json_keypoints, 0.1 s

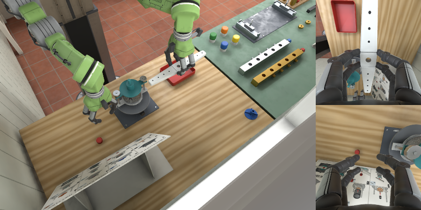R 556 -157 166, -6 -4 -100, -13 99 -3, 39, tips 18 -28 146, 18 27 146, -18 28 146, -18 -28 146. L 601 171 259, -1 0 -100, 100 0 -1, 34, tips 18 25 146, 18 -25 146, -18 -25 146, -18 25 146. Base. Camera 1017 -221 901, -42 30 -85, 58 81 0
{"right": {"points": [563.2, -152.3, 286.0, 559.8, -186.0, 167.2, 551.9, -127.6, 165.5], "thumb": [18.0, -27.5, 146.2], "index": [18.4, 27.4, 146.4], "middle": [-18.4, 27.6, 146.3], "ring": [-18.4, -27.8, 146.4]}, "left": {"points": [601.9, 170.6, 378.5, 628.3, 170.7, 258.4, 574.3, 170.9, 258.7], "thumb": [18.4, 25.0, 145.7], "index": [18.4, -25.0, 146.0], "middle": [-18.4, -25.0, 146.1], "ring": [-18.4, 25.0, 146.1]}, "base": [0.0, 0.0, 0.000]}

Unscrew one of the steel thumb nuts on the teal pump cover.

{"right": {"points": [557.7, -144.7, 307.3, 541.7, -173.3, 188.1, 558.7, -116.7, 186.9], "index": [18.4, 27.5, 146.3], "middle": [-18.4, 28.0, 146.1], "ring": [-18.4, -28.2, 146.1]}, "left": {"points": [617.7, 201.4, 348.6, 637.7, 202.0, 228.7, 598.3, 202.2, 228.6], "thumb": [18.4, 8.9, 139.8], "index": [18.4, 0.3, 136.2], "middle": [-18.4, 0.5, 136.1], "ring": [-18.4, -0.1, 137.1]}, "base": [-0.1, 0.2, 0.000]}
